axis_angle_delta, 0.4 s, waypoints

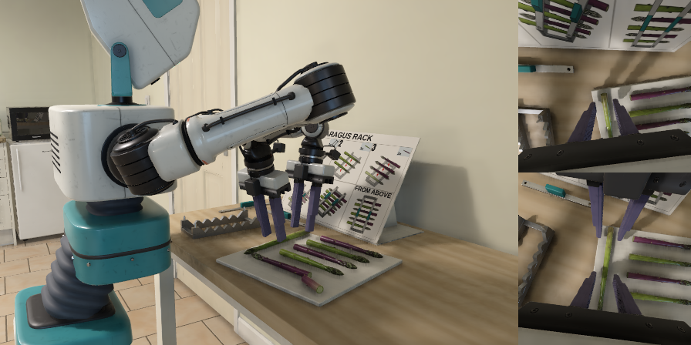R 400 -73 41, 25 7 -97, 24 -97 -1, 40. L 506 -45 38, -17 -4 -98, 24 -97 0, 40. Base. Camera -143 -948 376, 49 85 -18, 87 -50 0

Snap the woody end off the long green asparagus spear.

right position: 0.0 0.0 -1.2
left position: 0.1 0.0 -1.3; rotation: 0.91 0.29 -0.31 0.1
